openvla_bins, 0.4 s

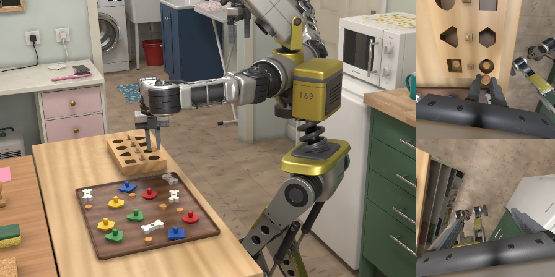R 124 -400 2279, 3 93 36, 54 -32 78, 110. L -182 26 1930, 4 93 36, 99 -8 12, 20. Base. Camera 800, -3 -93 -36

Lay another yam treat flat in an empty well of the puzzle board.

128 128 128 128 128 128 255 108 114 183 127 85 112 37 128 128 128
